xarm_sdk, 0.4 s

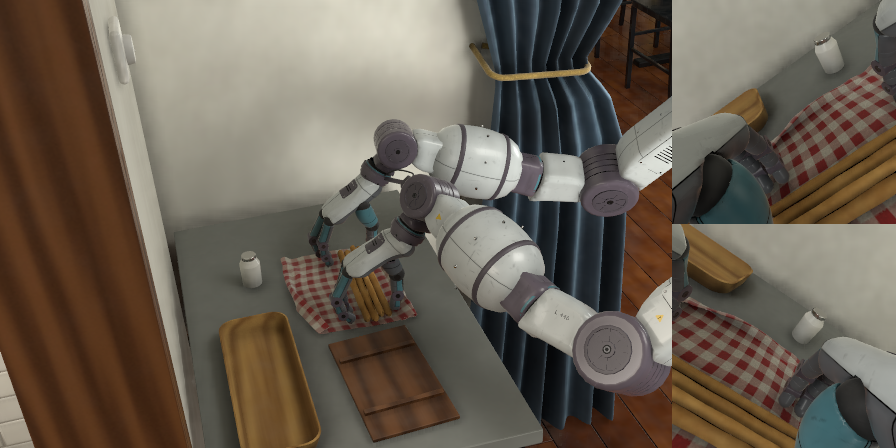R 844 -265 872, 0 0 -100, 96 27 0, 68, tips 21 13 154, 30 102 155, 6 102 155. L 788 -80 873, 0 1 -100, -96 -27 -1, 68, tips 21 -13 153, 30 -102 155, 6 -102 154. Base. Camera 653 1311 1912, 11 -85 -52, -99 -8 -9
right.set_servo_cartesian([843.6, -265.2, 872.0, 179.8, 0.1, 105.7])
right.set_gripper_position(486)
right.move_thumb(20.9, 13.4, 153.5)
right.move_index(30.2, 101.6, 154.6)
right.move_middle(5.8, 102.1, 154.5)
left.set_servo_cartesian([787.9, -80.0, 872.8, -179.7, 0.3, -74.3])
left.set_gripper_position(487)
left.move_thumb(20.9, -13.3, 153.3)
left.move_index(29.8, -101.8, 154.8)
left.move_middle(5.7, -102.0, 154.3)
base.move(0.0, 0.0, 0.0)

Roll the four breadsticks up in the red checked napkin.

right.set_servo_cartesian([843.2, -264.8, 866.5, 179.1, 0.0, 105.7])
right.move_thumb(21.0, 13.8, 153.5)
right.move_index(30.1, 101.9, 154.6)
right.move_middle(5.9, 102.3, 154.5)
left.set_servo_cartesian([787.1, -79.6, 867.8, -179.0, 0.5, -74.3])
left.move_thumb(22.0, -13.4, 153.3)
left.move_index(29.8, -102.0, 154.9)
left.move_middle(5.8, -102.1, 154.3)
